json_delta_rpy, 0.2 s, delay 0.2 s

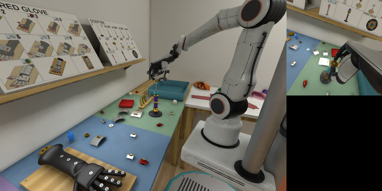R 489 -91 1031, -3 31 -95, 100 9 0, 16, tips 25 40 154, 25 90 157, 9 64 90, -15 61 80, -32 59 73. Base. Camera 39 668 1281, 55 -75 -37, -81 -59 0

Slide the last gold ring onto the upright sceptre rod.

{"arm": {"position": {"x": -0.7, "y": 0.2, "z": -4.5}, "grip": 0.00}}
